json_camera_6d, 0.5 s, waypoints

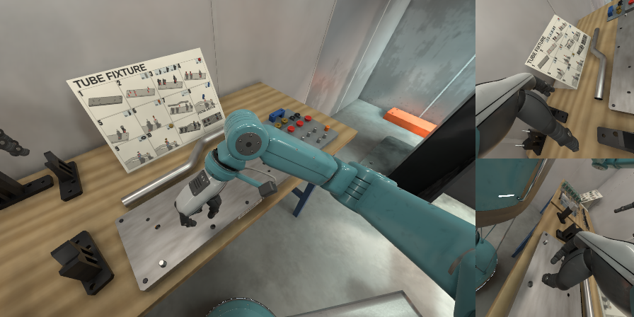R -80 133 402, -3 67 74, -89 32 -32, 14, tips 15 26 124, 15 68 126, 7 43 71. L -407 29 294, 0 66 75, 0 75 -66, 96, tips 15 12 123, 21 -106 124, 4 -106 125. Base. Camera 1337, 0 -67 -75
{"right": {"position": [-0.080, 0.133, 0.402], "rotation": [0.455, 0.672, -0.585, -0.890, 0.322, -0.322], "gripper": 0.014, "thumb": [0.015, 0.026, 0.124], "index": [0.015, 0.068, 0.126], "middle": [0.007, 0.043, 0.071]}, "left": {"position": [-0.407, 0.029, 0.294], "rotation": [1.000, 0.004, -0.001, -0.004, 0.748, -0.664], "gripper": 0.096, "thumb": [0.015, 0.012, 0.123], "index": [0.021, -0.106, 0.124], "middle": [0.004, -0.106, 0.125]}, "base": [0.000, 0.000, 0.000]}

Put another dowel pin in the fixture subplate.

{"right": {"position": [0.075, 0.032, 0.488], "rotation": [0.140, 0.742, -0.656, -0.990, 0.095, -0.103], "gripper": 0.014, "thumb": [0.015, 0.026, 0.124], "index": [0.015, 0.068, 0.126], "middle": [0.007, 0.043, 0.074]}, "left": {"position": [-0.408, 0.029, 0.294], "rotation": [1.000, 0.005, 0.000, -0.004, 0.747, -0.664], "gripper": 0.096, "thumb": [0.015, 0.012, 0.123], "index": [0.021, -0.106, 0.124], "middle": [0.004, -0.106, 0.125]}, "base": [0.000, 0.000, 0.000]}
